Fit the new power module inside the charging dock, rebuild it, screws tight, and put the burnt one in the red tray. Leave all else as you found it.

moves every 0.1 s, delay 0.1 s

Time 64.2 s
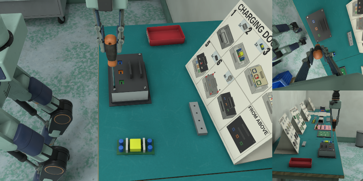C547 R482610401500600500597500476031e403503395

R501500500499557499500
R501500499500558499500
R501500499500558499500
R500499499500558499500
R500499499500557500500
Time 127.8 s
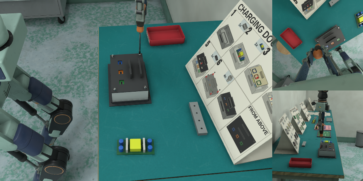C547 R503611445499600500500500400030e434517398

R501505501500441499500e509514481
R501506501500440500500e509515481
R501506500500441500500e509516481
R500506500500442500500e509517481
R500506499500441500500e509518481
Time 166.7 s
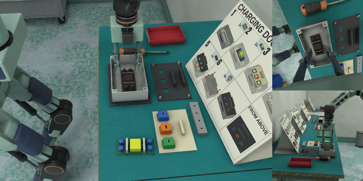C547 R492652423499600500599501511048e439541367

R500520500
R500513500500500499460
R500506500500500499460
R500502500500500500460
R500500500500500500462
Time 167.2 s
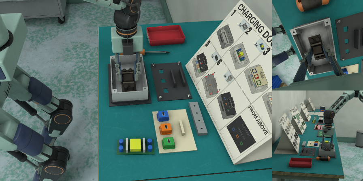C547 R492660423500600500599500511033e441543368

hold
hold
hold
hold
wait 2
R500495500
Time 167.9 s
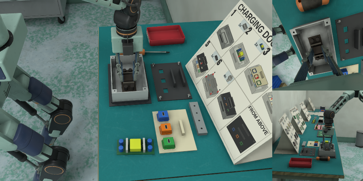C547 R492660423500600500599500511033e441543368

R500488500e495497497
R500474500
R501463501500501500500
R504466507500505500500
R509477516500510500500
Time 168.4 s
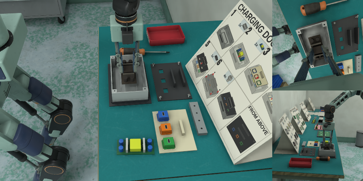C547 R492646424501600500600499507033e436536368

R519488532500520500500e520498524
R526496545500529500500e532504535
R530500552500533500500e534505543
R531500553500534499500e532507546
R531503553501534498500
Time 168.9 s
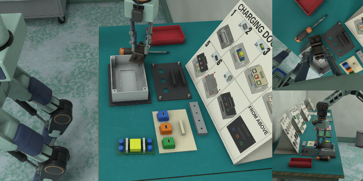C547 R506643448499600499590501456033e452538388

R531508553501534498500
R531516553500534498500
R531521552500534498500e525527551
R531515553501535498500e520528551
R530506551501533498500e514526552
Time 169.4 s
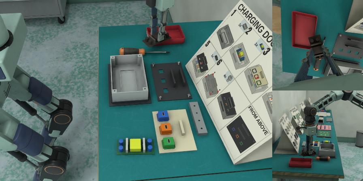C547 R522651477498600500544500410033e466551417

R525500543500528498500e508523546
R519500532500521498500
R511500516501511498500
R504500504501503499500
hold
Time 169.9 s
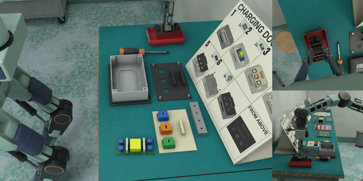C547 R530651491500600500514500401033e468559433

hold
hold
hold
R498503498
R496508497
R496515498500499500500
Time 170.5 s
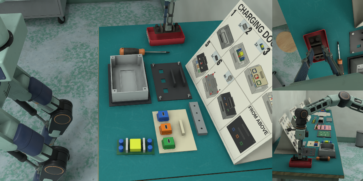C547 R530653491500600500514500401033e468559432

R498520499
R499518500
R500512500
R500507500
R500504500
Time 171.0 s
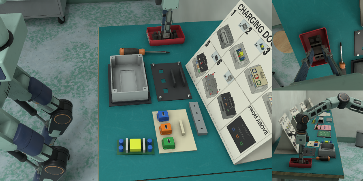C547 R529661490500600500515500401033e469562432

R500502500
hold
hold
R500500500500500500500
hold
hold
